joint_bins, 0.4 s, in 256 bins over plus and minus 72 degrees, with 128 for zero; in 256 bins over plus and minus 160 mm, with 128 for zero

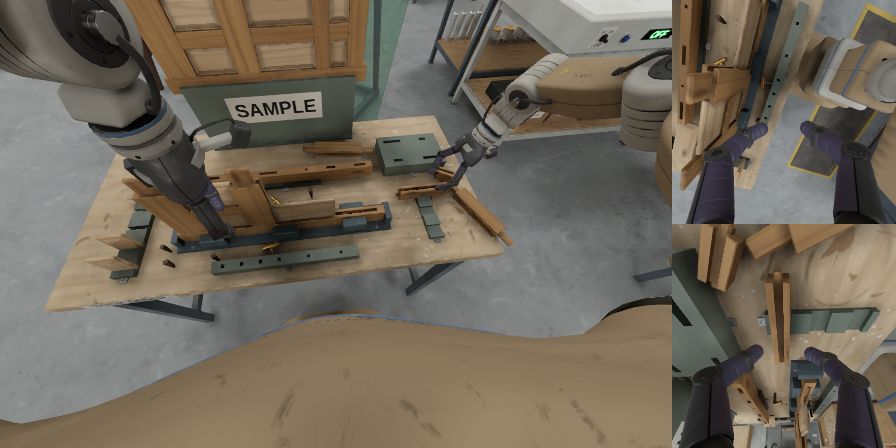R joints 93 35 -133 51 -43 47 -55, 500 -363 88, -1 40 -92, -100 6 4, 48, tips 0 -33 146, 0 32 146. L joints 138 18 -107 126 -61 33 -137, 302 138 312, 1 0 -100, -93 -38 0, 37, tips 0 27 146, 0 -27 147. Torso joints 515. Base. Camera 108 -10 607, 47 -6 -88, -13 -99 0

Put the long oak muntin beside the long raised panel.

126 127 128 125 129 130 126 98 128 128 128 128 128 128 128 128 128 128 128 128 128 76 128 128 128 128 128 128 128 128 128 128
